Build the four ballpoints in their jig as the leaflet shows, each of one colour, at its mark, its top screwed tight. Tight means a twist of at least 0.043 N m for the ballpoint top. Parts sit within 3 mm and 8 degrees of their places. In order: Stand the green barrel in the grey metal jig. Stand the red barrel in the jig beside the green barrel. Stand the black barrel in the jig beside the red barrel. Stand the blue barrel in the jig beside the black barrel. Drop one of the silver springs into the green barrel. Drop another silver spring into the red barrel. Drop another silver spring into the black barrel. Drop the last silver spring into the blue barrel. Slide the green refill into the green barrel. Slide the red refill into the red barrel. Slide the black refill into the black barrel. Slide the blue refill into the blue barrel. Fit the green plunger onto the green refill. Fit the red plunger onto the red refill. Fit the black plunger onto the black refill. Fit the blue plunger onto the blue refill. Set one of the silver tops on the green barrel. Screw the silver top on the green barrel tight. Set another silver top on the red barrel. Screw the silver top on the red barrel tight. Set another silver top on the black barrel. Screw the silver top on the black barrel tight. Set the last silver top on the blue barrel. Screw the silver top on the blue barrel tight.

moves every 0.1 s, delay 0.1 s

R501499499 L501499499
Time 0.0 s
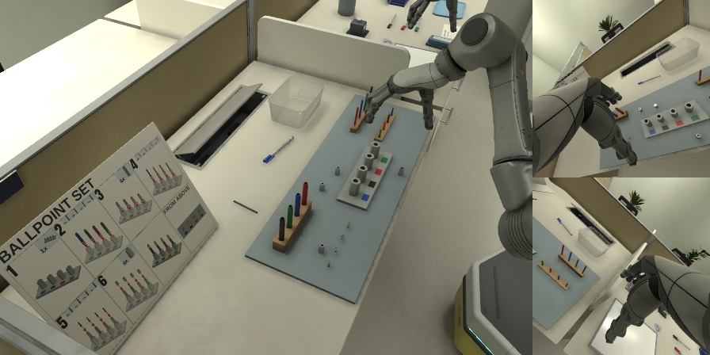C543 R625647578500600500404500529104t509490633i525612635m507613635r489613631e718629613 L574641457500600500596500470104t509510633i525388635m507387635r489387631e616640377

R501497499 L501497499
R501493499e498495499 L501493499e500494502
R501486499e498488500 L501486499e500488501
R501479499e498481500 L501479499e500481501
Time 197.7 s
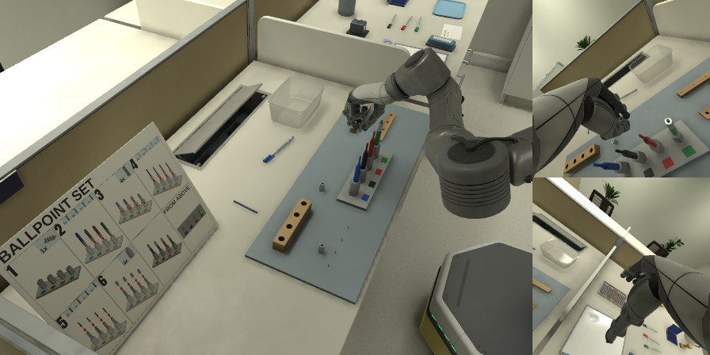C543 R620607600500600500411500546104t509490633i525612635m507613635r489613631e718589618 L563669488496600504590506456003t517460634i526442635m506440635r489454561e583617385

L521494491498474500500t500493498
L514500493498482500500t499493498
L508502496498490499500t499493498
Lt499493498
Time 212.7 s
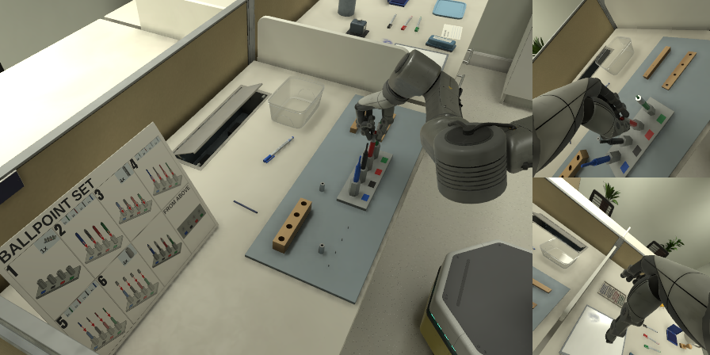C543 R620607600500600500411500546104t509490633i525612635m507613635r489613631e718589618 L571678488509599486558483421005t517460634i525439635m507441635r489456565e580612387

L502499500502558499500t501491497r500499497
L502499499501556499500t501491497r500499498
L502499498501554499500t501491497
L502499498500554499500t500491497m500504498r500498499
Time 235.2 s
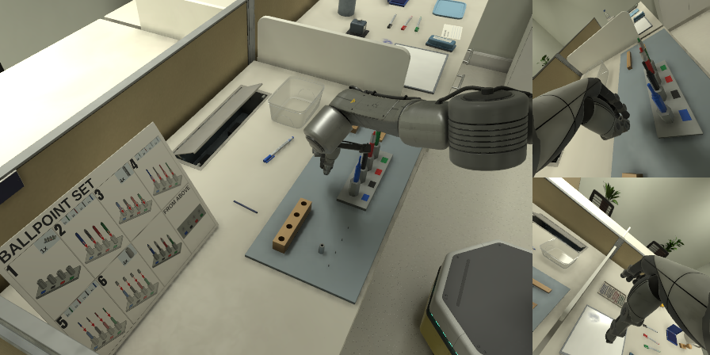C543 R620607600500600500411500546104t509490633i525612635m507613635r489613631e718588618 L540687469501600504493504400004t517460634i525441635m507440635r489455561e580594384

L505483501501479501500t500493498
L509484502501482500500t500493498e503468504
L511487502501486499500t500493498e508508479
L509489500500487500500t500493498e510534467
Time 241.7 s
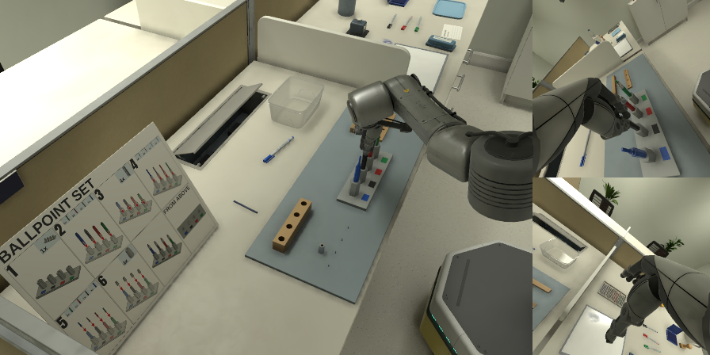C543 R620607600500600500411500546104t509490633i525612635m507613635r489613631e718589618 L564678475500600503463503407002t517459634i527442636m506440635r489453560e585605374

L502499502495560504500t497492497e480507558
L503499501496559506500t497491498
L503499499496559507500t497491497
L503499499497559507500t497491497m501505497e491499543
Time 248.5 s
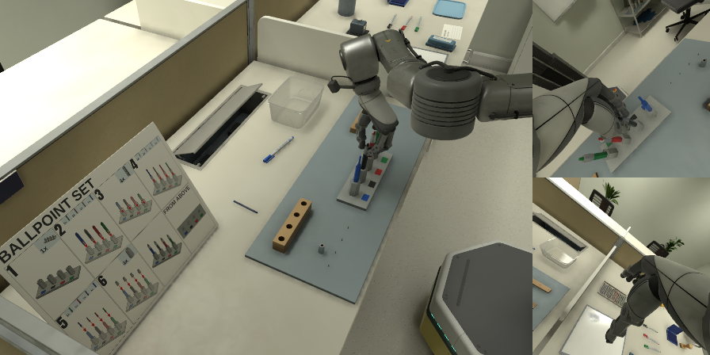C543 R620608600500600500411500546104t509490633i525612635m507613635r489613631e718589618 L564678476487599508420484558009t517461635i526437635m506436636r489454560e574601410

L502499500501439500500i500495500
L501498500501439500500t500503500m501498500r500501506
L501499500502440499500r500501506e508496464
L500499500502440500500r500501505
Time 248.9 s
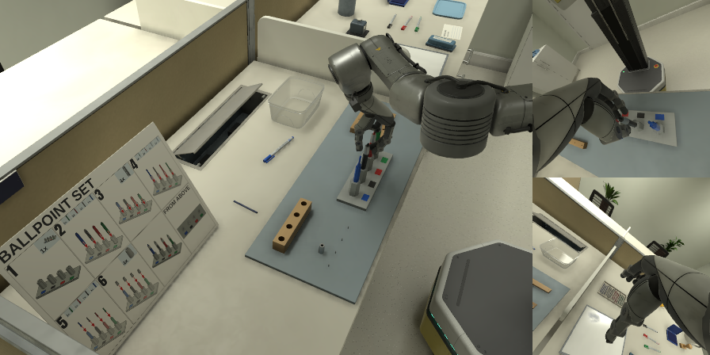C543 R620607600500600500411500546104t509490633i525612635m507613635r489613631e718589618 L565678476484599494404483477021t516468634i526431635m506431635r489456565e576600398

L500499499501440500500r500501504
L500499499501441500500e511492467
L500498500502443501500
L501499500502445501500
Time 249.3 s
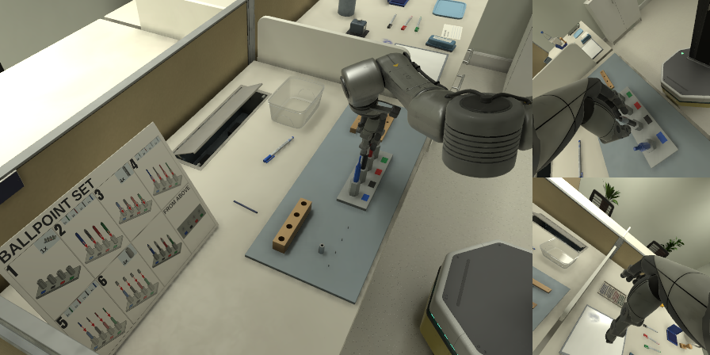C543 R620607600500600500411500546104t509490633i525612635m507613635r489613631e718589618 L565678476492598485445483418021t516468634i526431635m507431635r489457571e580596384

L502499500502447501500e511525478
L501499500502445501500e512541480
L500500499501442501500
L500499499501440501500
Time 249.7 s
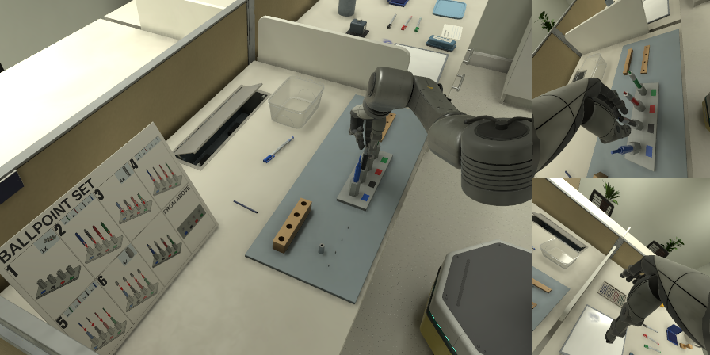C543 R620608600500600500411500546104t509490633i525612635m507613635r489613631e718589618 L565678476506599484528483405021t516468634i526431635m507431635r489457571e584604375

L500499500501440502500
L500499501500439502500
L500499500500443501500t500498500i500501500m500502500e492524531
L500499500499463501500t501495500i500504500m500505500
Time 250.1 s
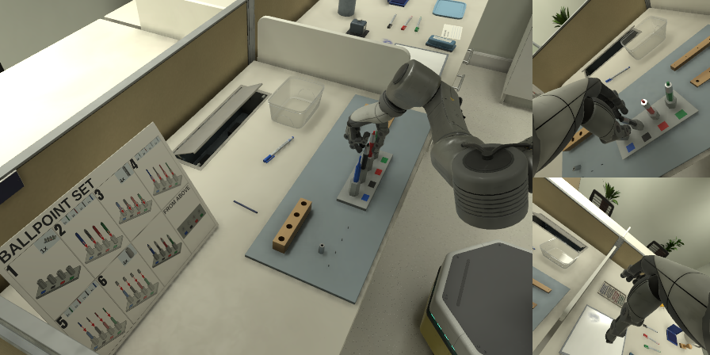C543 R620607600500600500411500546104t509490633i525612635m507613635r489613631e718589618 L565678476515599494590484459021t516468634i526431635m507431635r489457571e585616378

L501499499499485501500t501495500m500505500
L501499499499497501500t501495500i500504500m500506500
Lt501496500i500504500m500506500
Lt501496500i500504500m500506500
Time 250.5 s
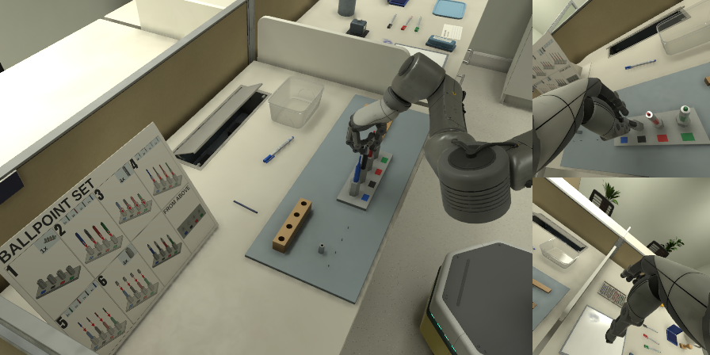C543 R620608600500600500411500546104t509490633i525612635m507613635r489613631e718589618 L565678476516599499598484490012t516463634i526434635m507436636r489457571e583620384

L501499499500500500500t500501500i500504500m500500499
Li500505500
Li500505500
Li500505500
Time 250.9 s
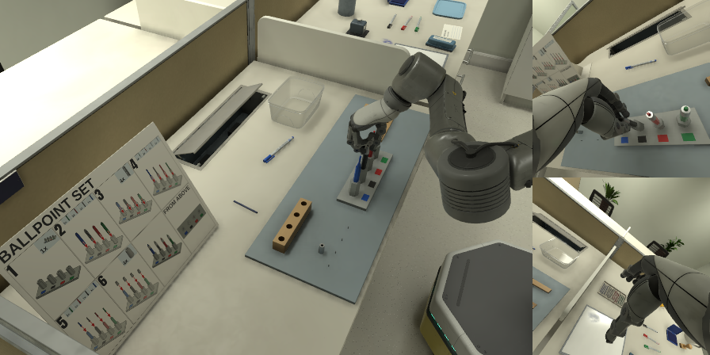C543 R620607600500600500411500546104t509490633i525612635m507613635r489613631e718589618 L565677476516599499598484491008t516463635i526440636m507438635r489457571e583620384

Lt501494498i499501499m500502499
L501500500500501500500t501492498r500500497
L501500500500518500500
L501500500500541500500t500494499i499502499m500503499r500500497
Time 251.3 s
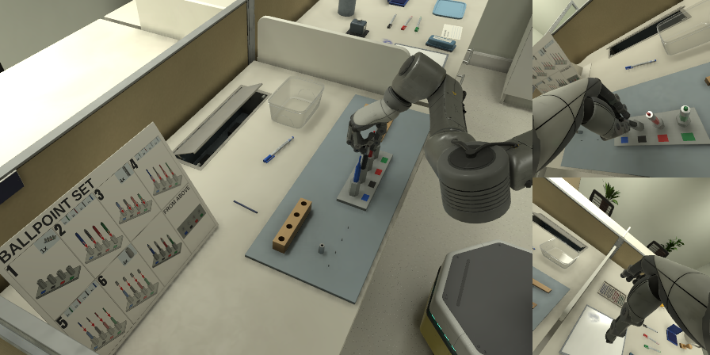C543 R620607600500600500411500546104t509490633i525612635m507613635r489613631e718589618 L565677476516599499598484490006t516462634i526442636m507438635r489457571e583620384

L501500499500556500500t500494499i499504499r500500497
L502499498501560500500t500494498m499504499r500500497
L501499499501561499500t500492498i499505499r500500497e501470487
L501500499501561499500t500492497i499505498m500505498r500499497
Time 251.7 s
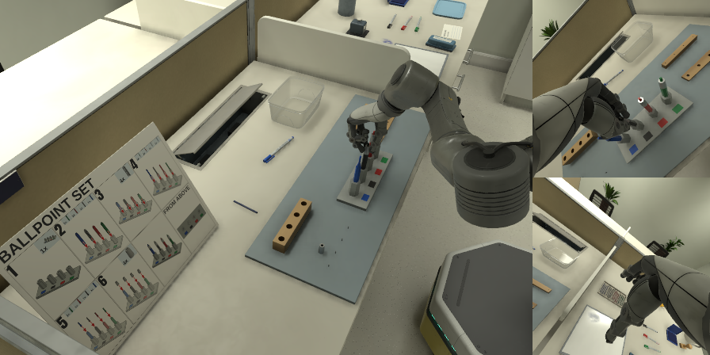C543 R620607600500600500411500546104t509490633i525612635m507613635r489613631e718589618 L565678476511599488570484430005t517461634i525440636m507438635r489457566e585612376

L501499499501559499500t500491497i499505498r500499497
L501499499501558500500t500491497
L501499499501558499500t500491497r500499498
L501499499501559499500t500491498r500499498
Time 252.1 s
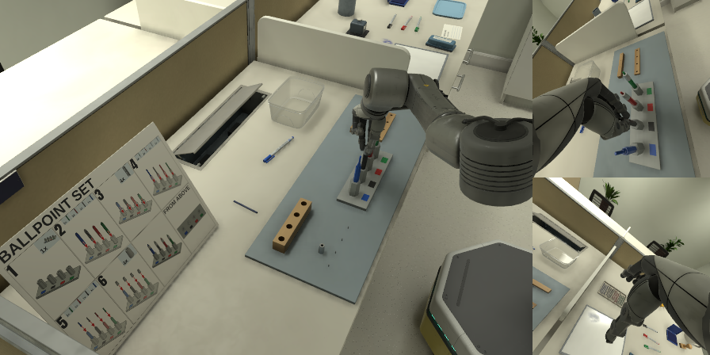C543 R620607600500600500411500546104t509490633i525612635m507613635r489613631e718589618 L565678476498599483494483402004t517460634i525442635m507438635r489456563e583601377

L502499499500561499500t500491498
L502499499500561499500t500491498m500506498r500498499
L501499499499561499500t500491497e488506541
L501499499499561499500t499491497
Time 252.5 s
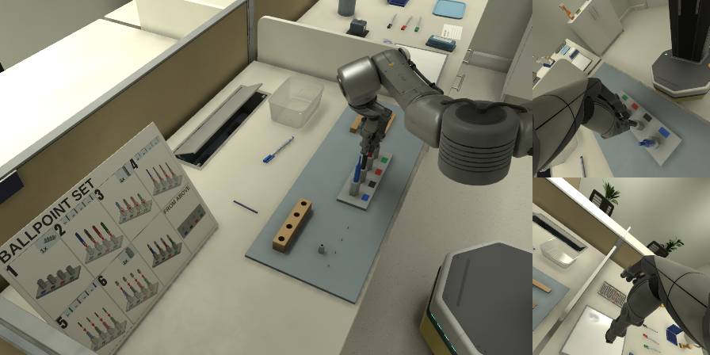C543 R620607600500600500411500546104t509490633i525612635m507613635r489613631e718589618 L564678476487599491423484439004t517460635i526442635m507438635r489454561e579602388

L501499499499561500500t499491497
L501499499499560500500t499492497i499504499m499506497e493503539
L500499499498560500500t499492497
L500499499498561501500t499492497
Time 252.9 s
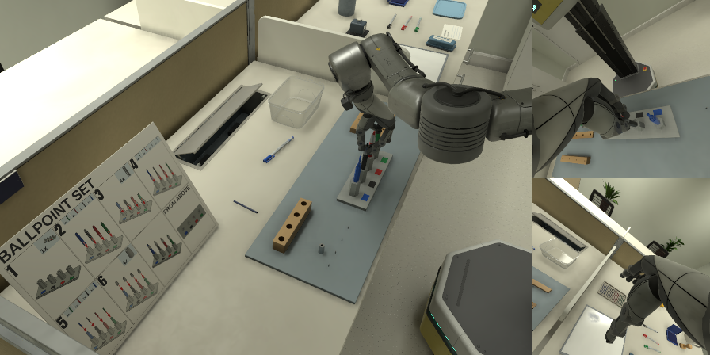C543 R620607600500600500411500546104t509490633i525612635m507613635r489613631e718589618 L564678476485599504403484518004t517460634i526442635m507438636r489453560e575604403

L500499499499561501500t499492497m500506497e498499522
L500499500499560501500t499493498i499503499m500505498e497486520
L500499499499544500500t499497499i500501499m500502499e498484514
Lt500500501i500499500m500499500
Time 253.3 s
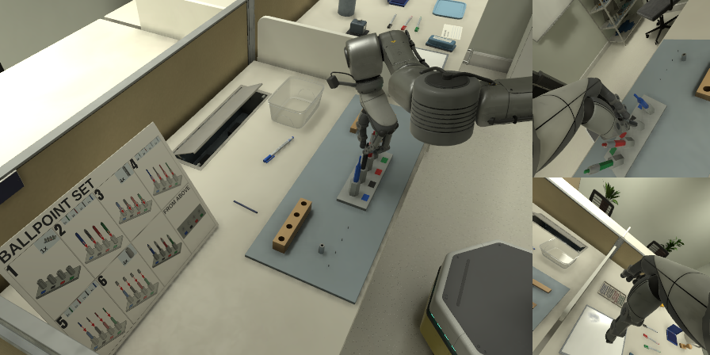C543 R620607600500600500411500546104t509490633i525612635m507613635r489613631e718589618 L564678476492599514450484585004t517460634i525442635m506438635r489453560e574601411

L501499499500489501500t500501500
L502501499500461501500m500499500e500503499
L501499500500445500500t500501499i500499500m500499500
L501499500500440500500t500502500i500498500m500498500
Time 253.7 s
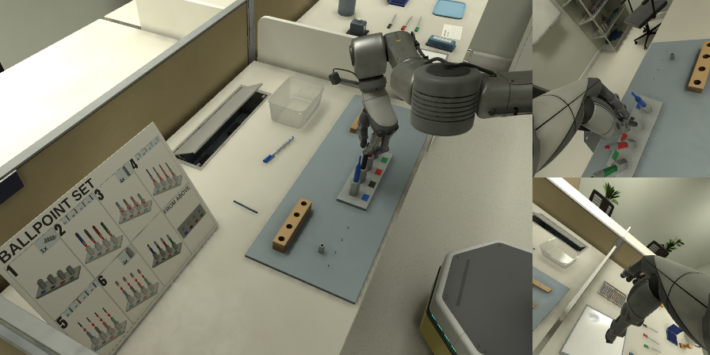C543 R620608600500600500411500546104t509490633i525612635m507613635r489613631e718589618 L565678476491599513445484582007t516462634i526441636m506437635r489453560e574599412

L501499499500440500500t499505500i500493500m500494500r500501502e502501481
L501499499501440500500t499505500i500488500m500493500r500502505
L501498499501440500500i500491500m500496500r500503507
L501499500501439500500i500497500m501500500r500502507e507497465
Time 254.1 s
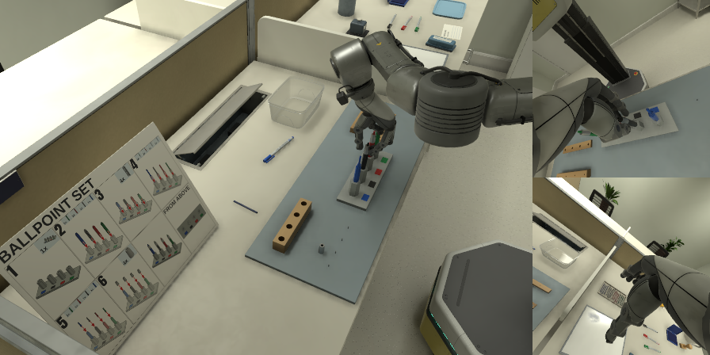C543 R620607600500600500411500546104t509490633i525612635m507613635r489613631e718589618 L564678476484599501402484513018t516466634i526433635m506431635r489454563e575600404

L500499500501439500500i500501500r500501505
L500499500502440500500i500502500r500500503e509490465
L500499499502441500500
L500498499502442500500r500500501
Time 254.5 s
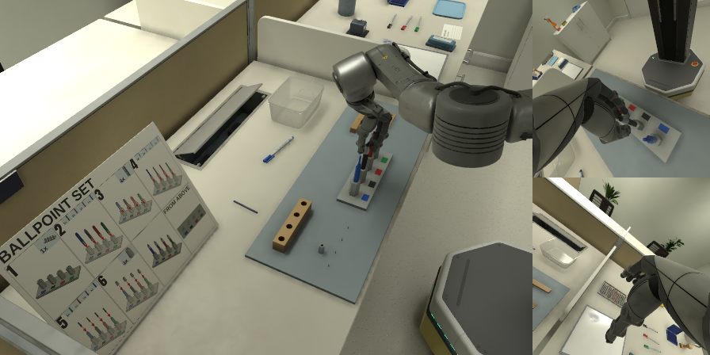C543 R620607600500600500411500546104t509490633i525612635m507613635r489613631e718589618 L564678476488599488426483434020t516467634i526430635m507431635r489457570e578597390

L500498499502444501500
Re497500500 L502499500502446501500e510509476
L502499500502447501500e511534479
L501500500501444501500
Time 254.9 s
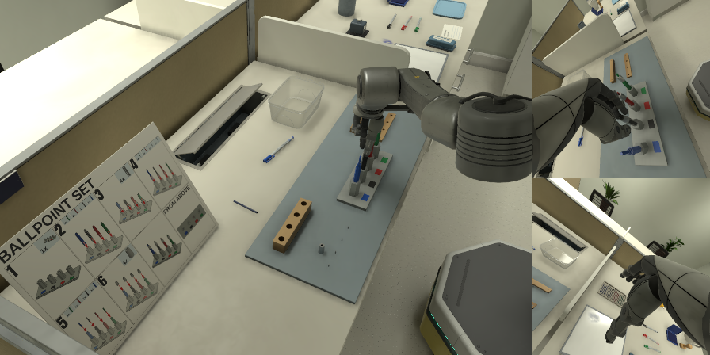C543 R620607600500600500411500546104t509490633i525612635m507613635r489613631e718589618 L564678476498599483487483402020t516467634i526431635m507431635r489457571e582595379

L500501499501441501500
L500499500501439501500
L500499500501439502500
L500499500500440502500
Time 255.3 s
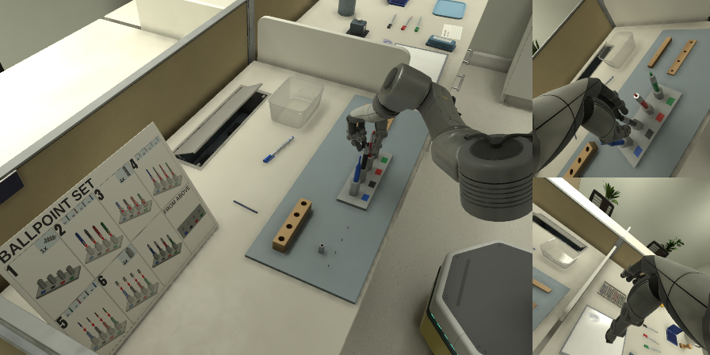C543 R620607600500600500411500546104t509490633i525612635m507613635r489613631e718589618 L565678476512599488569483430020t516467634i526431635m507431635r489457571e585610375

L500499499499449501500t500498500i500503500m500503500
L500499499499470501500t501496500i500505500m500505500
L500499499499489501500i500505500m500505500
Lt501497500i500505500m500505500
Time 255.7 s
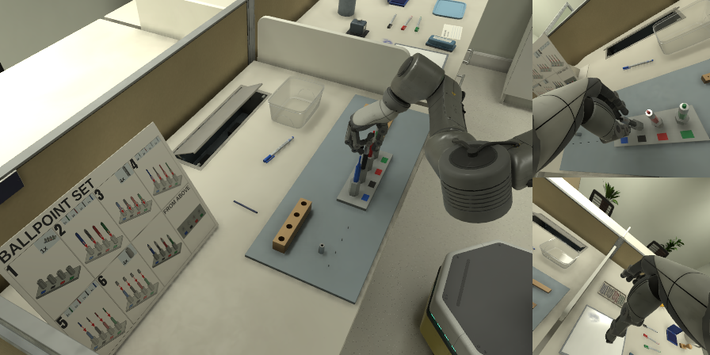C543 R620607600500600500411500546104t509490633i525612635m507613635r489613631e718589618 L565678476517599499598483487017t516466634i526433636m507433635r489457571e583619384

L501498499t500497501i500505500m500505500
Lt500497501i500506500m500505500
Lt500501500m500506500
Lt500496499i499502499m500502499
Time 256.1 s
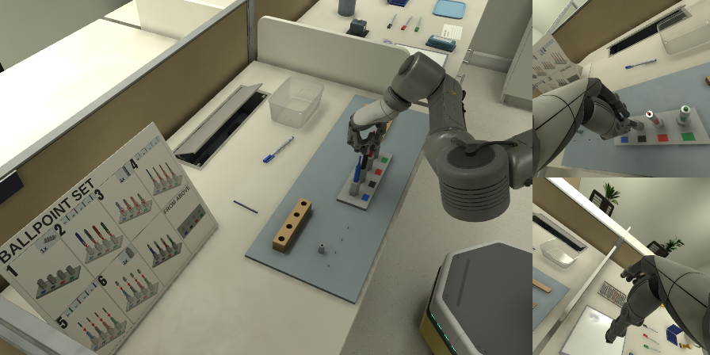C543 R620607600500600500411500546104t509490633i525612635m507613635r489613631e718589618 L565678476516599498598484491007t516463635i526439636m507440636r489457571e583619384

Lt501491497i499503498m499502498r500500498
L501500499500504500500t501489497m499502498r500500497
L501500500500523500500t501491497r500500497
L501499501500545500500t500493498i499504499r500500497e505482477
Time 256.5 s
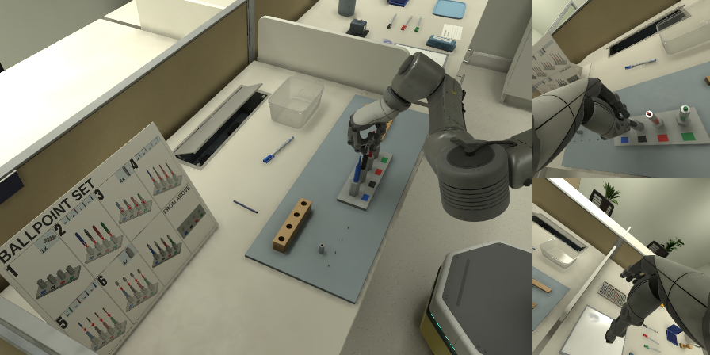C543 R620607600500600500411500546104t509490633i525612635m507613635r489613631e718589618 L565678476516599498598484489005t517461634i526440635m506441635r489456569e583619384

L502499501501557500500t500493498r500500497
L502499500501560500500t500493498i498506498m500504498r500500497
L502500500501561499500t500492498r500499497
L502500501501560499500t500491497r500499497
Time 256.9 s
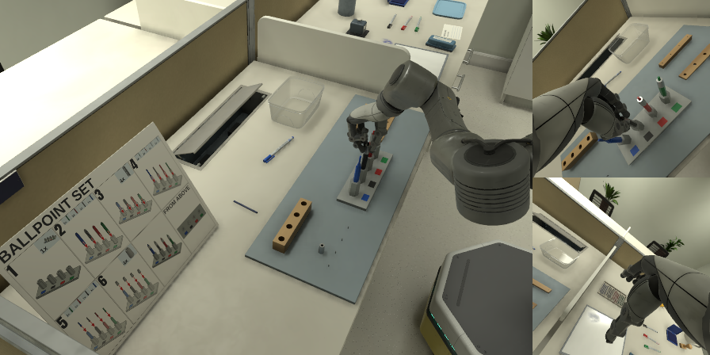C543 R620607600500600500411500546104t509490633i525612635m507613635r489613631e718589618 L565678476510599487567484427004t517461634i526440636m506441635r489456565e585611376

L502499500502558499500t500490497i499506498r500499497
L502499499501556499500t500490497
L502499499501556499500t500490497r500499498
L503499499500558499500t500491497
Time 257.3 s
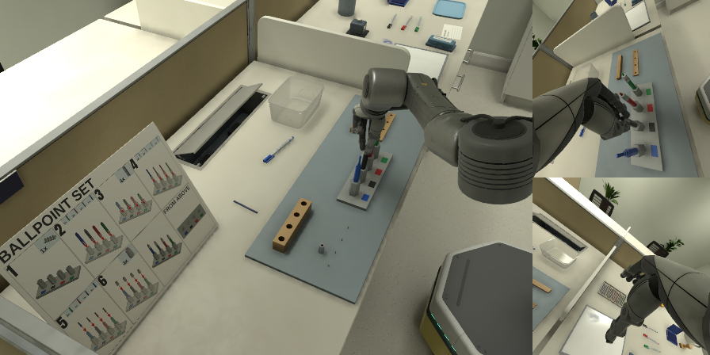C543 R620607600500600500411500546104t509490633i525612635m507613635r489613631e718589618 L565678476498599484491484402004t517461634i526440636m506442635r489455562e583601378

L503499499500560499500t500491497r500498499
L503500499500561499500t500491497e487506540
L503500498499561499500t500491497
L502500497499561499500t499491497i498506498
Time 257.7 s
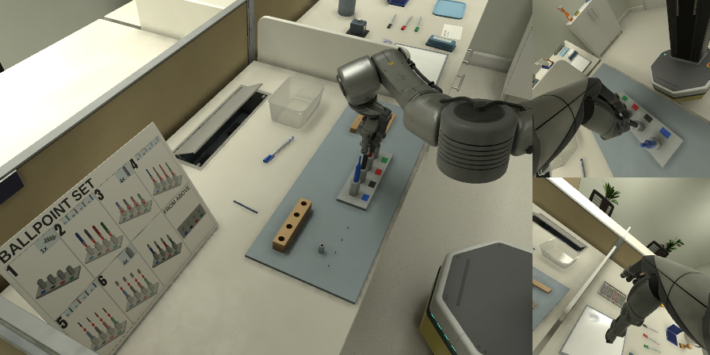C543 R620607600500600500411500546104t509490633i525612635m507613635r489613631e718589618 L565678476487599491421484440004t517460634i526440636m506442635r489453560e578601389

L502499497499561499500t499491497e492506540
L501499497499561500500t499491497
L500499497498561501500t499491497m500502499e495500534
L500500497498560501500t499491497
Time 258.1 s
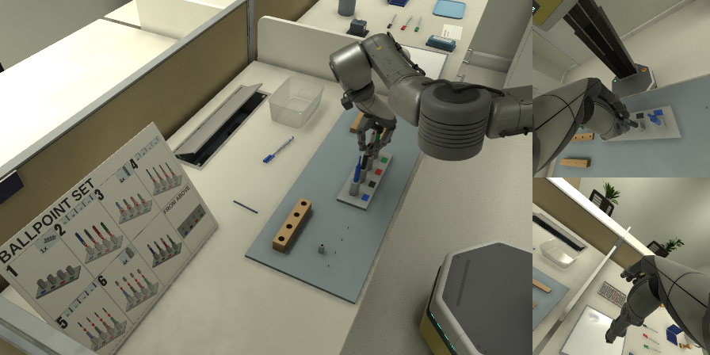C543 R620607600500600500411500546104t509490633i525612635m507613635r489613631e718589618 L565678476485599505403484520004t517461634i525440636m506442635r489453560e575603403

L500500497498560500500t499491497
L499500498499559500500t499492498i499506498e498489517
L499499498499541500500t500497499i500502499m500501500e498482513
Lt500501500i500499500m500499500
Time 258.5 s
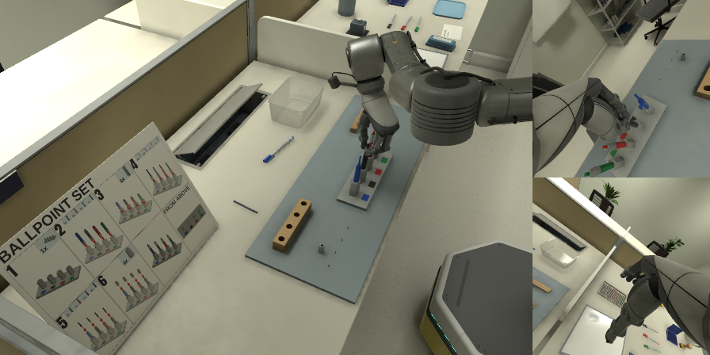C543 R620607600500600500411500546104t509490633i525612635m507613635r489613631e718589618 L565678476493599514451484586004t517461634i526440636m506442634r489453560e574601411

L501500499499486501500
L501500499500459501500i499499500m500499500
L502500499500444500500t500501500i500499500m500498500e501504491
L501499499500440500500t500502500i500497500m500497500
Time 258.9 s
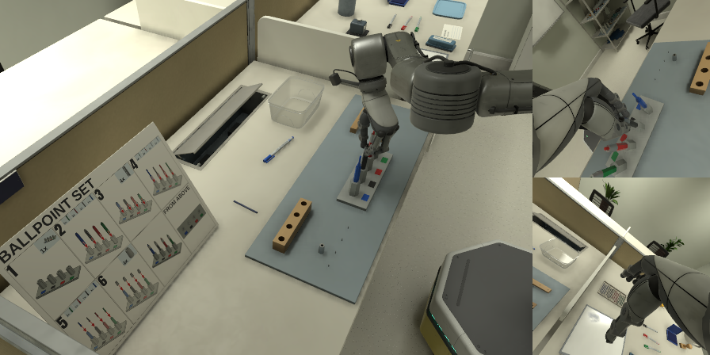C543 R620607600500600500411500546104t509490633i525612635m507613635r489613631e718589618 L565678476491599512443484580007t516463634i525438636m506441635r489453560e574599412

L501499500500440500500t499506499i500492499m500492500r500501502e502500481
L501499500501440500500t499505500i500493500r500503506
L501499500501440500500t500503500i500496500m500495501r500503507
L500499499502439500500r500502507e507495464
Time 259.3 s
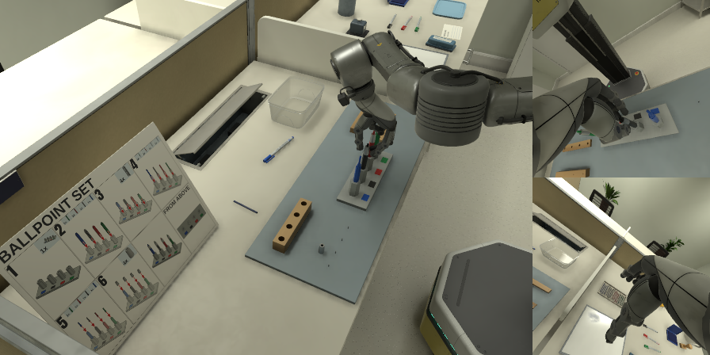C543 R620608600500600500411500546104t509490633i525612635m507613635r489613631e718589618 L565678476484599502404484521017t516467634i525433635m506435635r489454562e575599404

L500499499502439500500r500501505
L500499499502440500500r500500503
L500499500501441500500m500499500
L500499500501442500500e510489472
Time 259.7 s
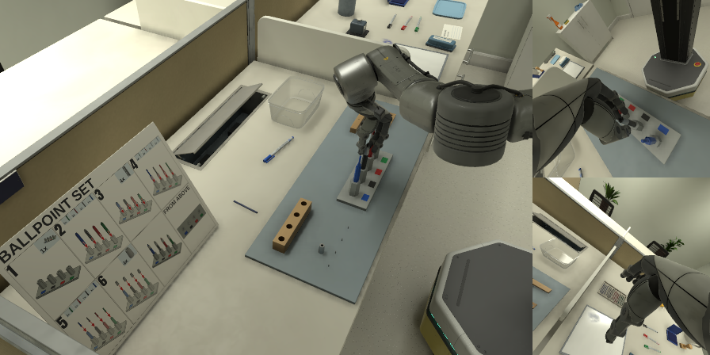C543 R620607600500600500411500546104t509490633i525612635m507613635r489613631e718589618 L565678476488599488428483433021t515468634i525431635m506432635r489457571e578596389

L500499500502444500500
Re497502500 L501499500502447501500e510510476
L502499500502447501500e512535476
L501500499501443501500
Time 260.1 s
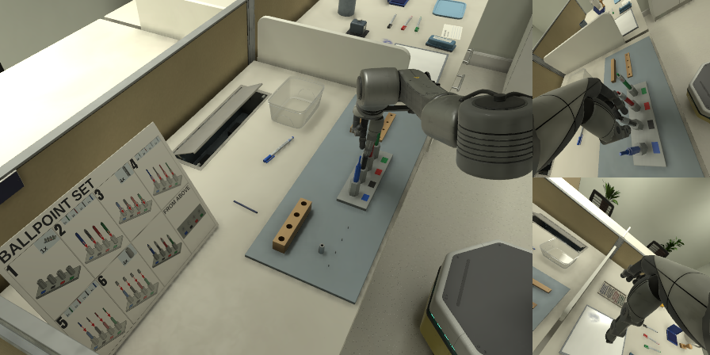C543 R620607600500600500411500546104t509490633i525612635m507613635r489613631e718589618 L565678476500599483498483402021t515468634i525431635m506431635r489456571e582595379

L500499499501440501500
L500499500501440502500
L500499501500440502500
L500499500500440501500
